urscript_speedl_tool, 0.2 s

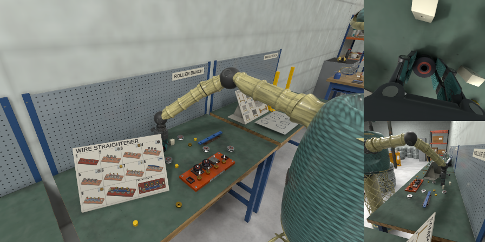R -123 789 1100, 0 100 0, 75 0 67, 47. Base. Camera 808, 1 46 89, 100 -2 0

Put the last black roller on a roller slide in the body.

speedl(in_tool([-0.025, 0.015, -0.134, 0.00, 0.00, 0.00]), a=5)
rq_move(171)
set_base([0.000, 0.000, 0.00])
